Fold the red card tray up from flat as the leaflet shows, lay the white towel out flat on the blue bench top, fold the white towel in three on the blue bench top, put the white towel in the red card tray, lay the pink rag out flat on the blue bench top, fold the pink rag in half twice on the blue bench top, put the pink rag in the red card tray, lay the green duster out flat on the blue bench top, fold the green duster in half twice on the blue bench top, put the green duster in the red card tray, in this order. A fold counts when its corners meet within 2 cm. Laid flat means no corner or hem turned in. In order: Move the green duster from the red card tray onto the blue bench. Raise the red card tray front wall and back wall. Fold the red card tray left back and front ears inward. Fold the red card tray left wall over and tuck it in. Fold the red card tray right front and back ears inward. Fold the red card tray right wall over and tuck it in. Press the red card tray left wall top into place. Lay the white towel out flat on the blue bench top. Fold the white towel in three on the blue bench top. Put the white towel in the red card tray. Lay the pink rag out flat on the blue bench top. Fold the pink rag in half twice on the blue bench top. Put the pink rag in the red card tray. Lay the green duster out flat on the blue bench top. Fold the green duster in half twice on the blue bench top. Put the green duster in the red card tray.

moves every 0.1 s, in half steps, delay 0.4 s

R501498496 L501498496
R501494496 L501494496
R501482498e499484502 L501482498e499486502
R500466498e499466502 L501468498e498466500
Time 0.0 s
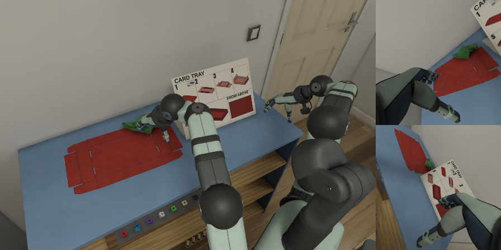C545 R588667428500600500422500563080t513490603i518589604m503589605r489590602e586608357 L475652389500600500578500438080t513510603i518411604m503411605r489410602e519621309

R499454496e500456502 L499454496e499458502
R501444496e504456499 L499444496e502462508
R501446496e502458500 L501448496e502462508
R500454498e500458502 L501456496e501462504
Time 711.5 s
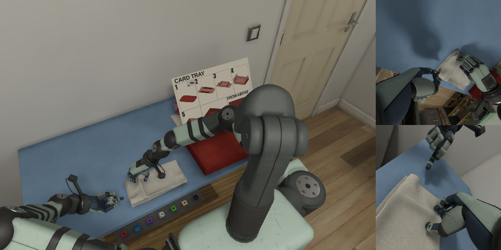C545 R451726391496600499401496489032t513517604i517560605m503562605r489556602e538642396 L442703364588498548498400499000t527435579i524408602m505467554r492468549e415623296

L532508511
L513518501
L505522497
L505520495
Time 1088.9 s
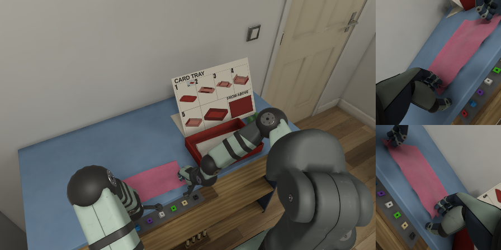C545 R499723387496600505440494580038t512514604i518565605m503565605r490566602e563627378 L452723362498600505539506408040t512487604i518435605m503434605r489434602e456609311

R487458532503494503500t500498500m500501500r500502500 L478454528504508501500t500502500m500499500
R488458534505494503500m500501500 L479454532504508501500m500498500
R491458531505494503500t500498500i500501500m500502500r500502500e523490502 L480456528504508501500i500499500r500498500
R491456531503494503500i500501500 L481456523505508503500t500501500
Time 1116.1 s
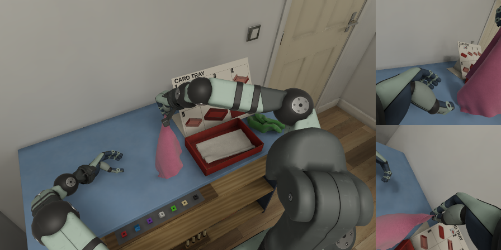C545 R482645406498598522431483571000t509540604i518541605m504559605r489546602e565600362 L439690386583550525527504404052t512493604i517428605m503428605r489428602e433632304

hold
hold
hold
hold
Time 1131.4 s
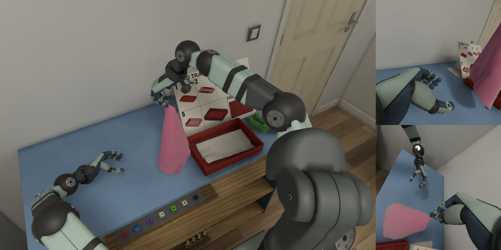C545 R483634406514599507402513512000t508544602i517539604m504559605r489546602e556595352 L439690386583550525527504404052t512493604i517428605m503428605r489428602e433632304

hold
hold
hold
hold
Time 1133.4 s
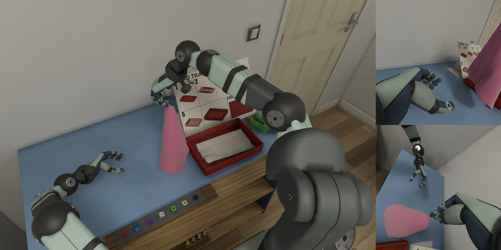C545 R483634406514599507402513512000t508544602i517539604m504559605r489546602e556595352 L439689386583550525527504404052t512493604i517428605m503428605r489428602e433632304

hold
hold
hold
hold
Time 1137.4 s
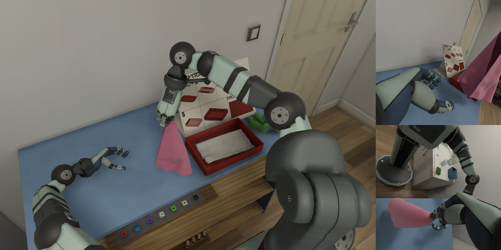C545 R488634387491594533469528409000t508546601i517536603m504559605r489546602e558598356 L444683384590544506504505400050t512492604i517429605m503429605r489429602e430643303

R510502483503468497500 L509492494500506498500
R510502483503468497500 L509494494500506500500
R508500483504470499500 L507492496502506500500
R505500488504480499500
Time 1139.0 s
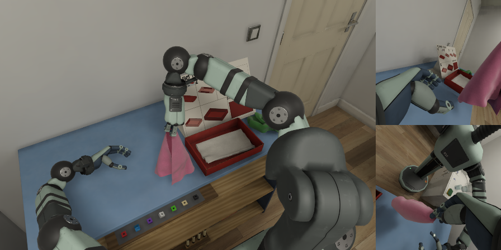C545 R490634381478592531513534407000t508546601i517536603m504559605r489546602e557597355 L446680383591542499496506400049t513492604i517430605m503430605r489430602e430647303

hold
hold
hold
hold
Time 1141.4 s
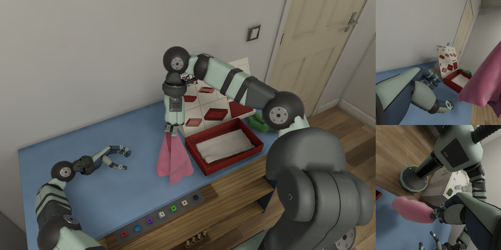C545 R490634381478592531513534407000t508546601i517536603m504559605r489546602e557597355 L446681383591542499496506400049t513492604i517430605m503430605r489430602e430647303

hold
hold
hold
hold
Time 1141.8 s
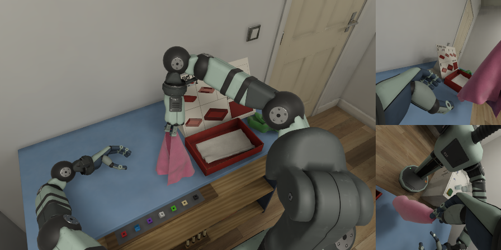C545 R490634381478592531513534407000t508546601i517536603m504559605r489546602e557597355 L446681383591542499496506400049t513492604i517430605m503430605r489430602e430647303

hold
hold
hold
hold
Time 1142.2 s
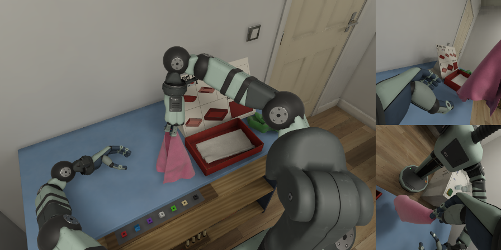C545 R490634381478592531513534407000t508546601i517536603m504559605r489546602e557597355 L446681383591542499496506400049t513492604i517430605m503430605r489430602e430647303

hold
L523498484499494496500r500502500e495456487
L537500468498488492500t500492500i500504500m500502500r500503500
L541500459498486492500t500498500i500502500r500501500
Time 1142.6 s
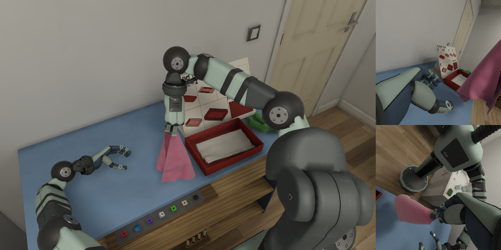C545 R490634381478592531513534407000t508546601i517536603m504559605r489546602e557597355 L446681383591542499496506400049t513492604i517430605m503430605r489430602e430647303

L542502461498486492500t500496500i500504500m500505500r500503500
L542506461498488492500t501492499i500505499m500503499r500503500
L540506461496488493500t501482497i500510499m500505499r500505500
L538506462496486493500t500499500i500502500m500502500r500502500
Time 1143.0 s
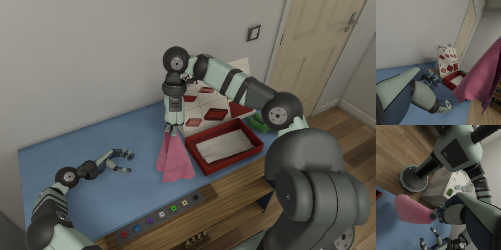C545 R490634381478592531513534407000t508546601i517536603m504559605r489546602e557597355 L452681378592538505503505400043t513488605i517432605m503431605r489432602e429633299

L541506459498486492500t500498500i500502500m500502500r500504500e497476478
L541506459498488492500t500492498i500506499m500505499
L536504464498490492500t500503500i500500501m500502500
L524502480499494494500t500498500i500501500
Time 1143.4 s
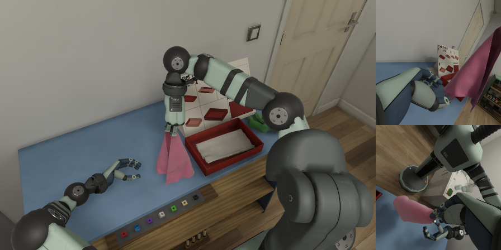C545 R490635381478592531513534407000t508546601i517536603m504559605r489546602e556598355 L460682370594532514514502401026t513477603i517440605m503436605r489436602e431623295

L509500494500498498500t499508502i500496501m500500501
hold
hold
L504498499t500502500
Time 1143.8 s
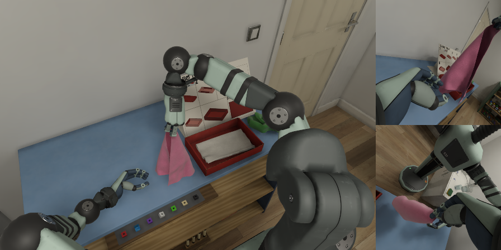C545 R491634381478592531513535407000t508546601i517536603m504559605r489546602e556597355 L467683363594527521522500402026t513478603i517440605m503438605r489438603e430620291

hold
L504498499
hold
R504500499
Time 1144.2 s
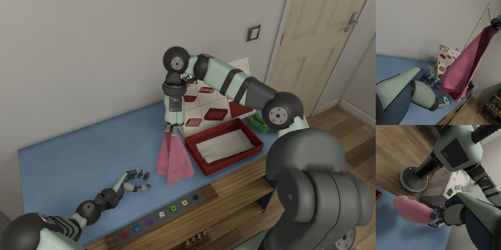C545 R490635381478592531513534407000t508546601i517536603m504559605r489546602e556597355 L467683363594527521522500402031t512482605i517438605m503439605r489438603e430620291

hold
L502498500
hold
hold
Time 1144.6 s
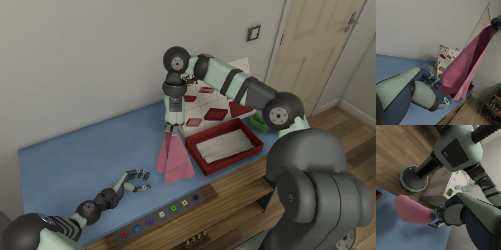C545 R490634381478592531513535407000t508546601i517536603m504559605r489546602e556597355 L467683363594527521522500402031t512483604i517438605m503439605r489438603e430620291

hold
hold
L515504502i500501500
L529508507r500501500
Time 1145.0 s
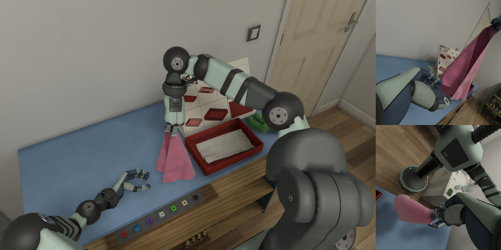C545 R490635381478592531513534407000t508546601i517536603m504559605r489546602e556597355 L467683364594527521522500402031t512483604i517438605m503439605r489438603e430620291

L536510512t501495500i500503500m500501500
L538510513t500498500i500501500
L536510512t500496500i500502500m500501500
L533510510t500501500i501500500m500501500
L530508505
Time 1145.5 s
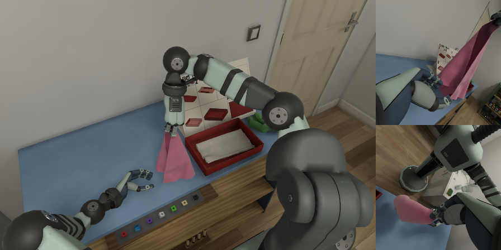C545 R490635381478592531513535407000t508546601i517536603m504559605r489546602e556597355 L471685365594527521522500402030t512482604i517440605m503439605r489439602e431621294

L525506502i500499500
L523504500
L521504501
L521504503
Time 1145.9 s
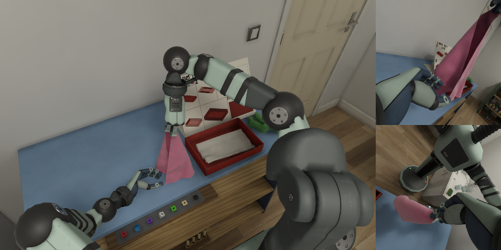C545 R491635381478592531513534407000t508546601i517536603m504559605r489546602e556597355 L478687368594527521522500402027t513480604i518441605m503440605r490439602e433623298

L521504503
L515500500
L506498499
hold
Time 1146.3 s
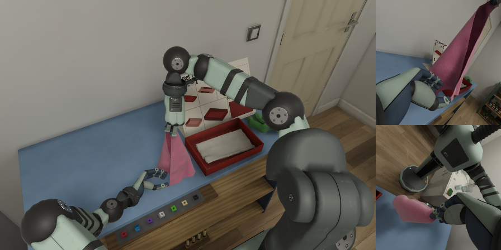C545 R491635381478592531513535407000t508546601i517536603m504559605r489546602e556597355 L482689368594527521522500402028t513481604i518440605m503440605r490439602e434623300

hold
hold
hold
hold
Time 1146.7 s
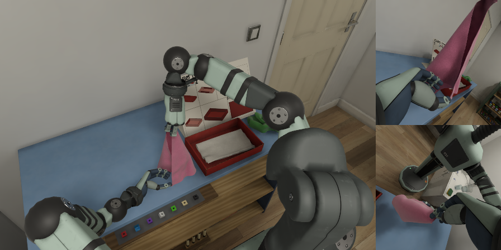C545 R491635381478592531513534407000t508546601i517536603m504559605r489546602e556597355 L484689369594527521522500402028t513481604i518440605m503440605r490439602e435623301

L500498498
hold
hold
hold
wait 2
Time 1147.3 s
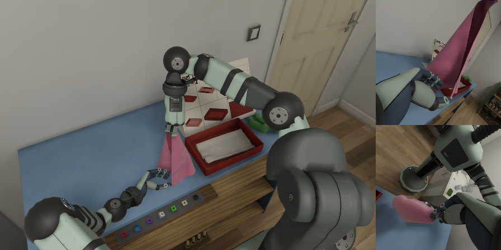C545 R491635381478592531513534407000t508546601i517536603m504559605r489546602e556597355 L484689368594527521522500402028t513481604i518440605m503440605r490439602e434623301

L500498492t500501500m500499500
L498498484t500502500i500499500m500498500r500499500
L497498480
L497500480i500499500
L505500486
L513500493
L513500495
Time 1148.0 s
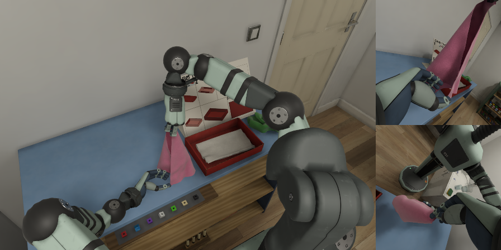C545 R491635381478592531513534407000t508546601i517536603m504559605r489546602e556597355 L483689367594527521522500402030t512482604i518440605m503439605r489439602e434623299

L511500495
L509500496
hold
hold
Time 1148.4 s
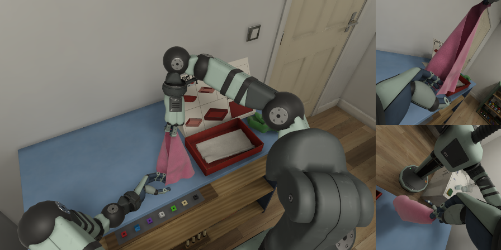C545 R491635381478592531513534407000t508546601i517536603m504559605r489546602e556597355 L484689364594527521522500402031t512483604i518439605m503438605r489438602e433623299

hold
hold
hold
hold
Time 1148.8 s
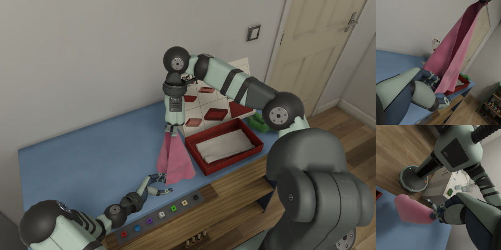C545 R491635381478592531513534407000t508546601i517536603m504559605r489546602e556597355 L485689364594527521522500402031t512483604i518439605m503438605r489438602e433623299

hold
hold
hold
hold
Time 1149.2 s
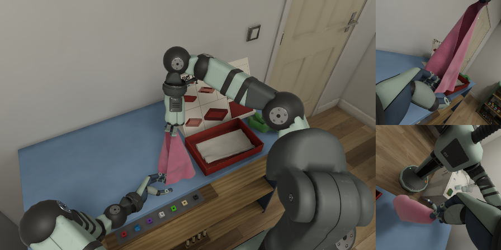C545 R491635381478592531513534407000t508546601i517536603m504559605r489546602e556597355 L485689364594527521522500402031t512483604i518439605m503438605r489438602e433623299

hold
hold
hold
hold
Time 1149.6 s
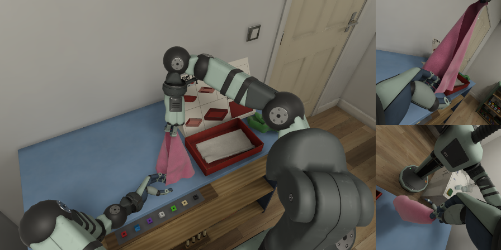C545 R491635381478592531513534407000t508546601i517536603m504559605r489546602e556597355 L485689364594527521522500402031t512483604i518439605m503438605r489438603e433623299

hold
hold
hold
hold
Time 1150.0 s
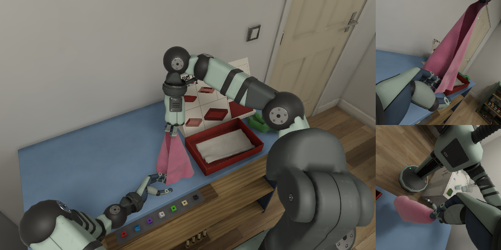C545 R491635381478592531513534407000t508546601i517536603m504559605r489546602e556597355 L485689364594527521522500402031t512483604i518439605m503438605r489438602e433623299

hold
hold
hold
hold
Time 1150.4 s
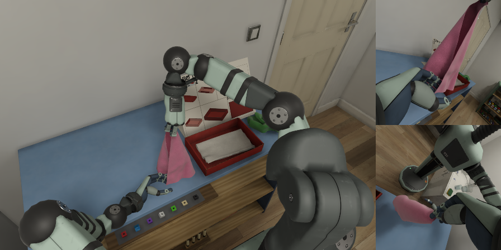C545 R491635381478592531513534407000t508546601i517536603m504559605r489546602e556597355 L485689364594527521522500402031t512483604i518439605m503438605r489438602e433623299

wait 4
L504498499
L508498500
L511498501
L510500500t500498500i500502500m500502500r500503500
L507498502t500499500i500501500m500501500r500504500
